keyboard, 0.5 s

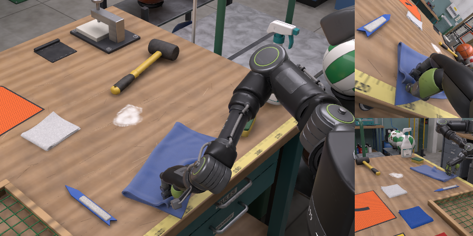R 9 954 920, -5 100 8, -56 -9 82, 15, tips 17 35 112, 25 63 113, 6 69 114, -11 62 111, -28 64 99. Camera 977, 1 61 79, 100 -2 0

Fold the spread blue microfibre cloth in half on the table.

> r1 x15 thumb 1 12 -3 index -1 -7 -2 middle 0 -6 -1 ring 0 -2 0 little 0 -2 0
